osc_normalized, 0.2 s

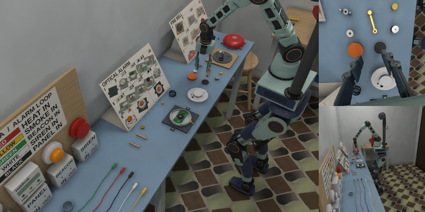R 448 112 906, 0 1 -100, -96 -29 0, 51. Base. Camera -233 1399 2046, 43 -55 -71, -79 -61 -1

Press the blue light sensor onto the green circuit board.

[0.083, -0.341, 0.006, 0.006, -0.008, 0.123, 0.26, 0.000, 0.000, 0.000]
